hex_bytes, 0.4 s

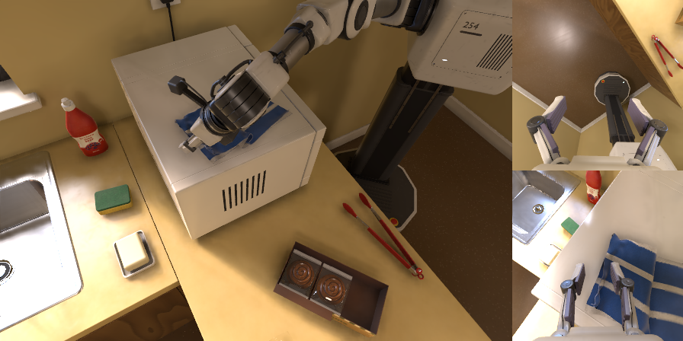R -117 535 432, -49 82 30, 44 -6 89, 43. L 767 444 275, 0 100 0, -96 0 27, 96. Camera 844, 3 84 55, 100 -4 0

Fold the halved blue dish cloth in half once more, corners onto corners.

7B880B86E800800800ACC8017FE801800800800000
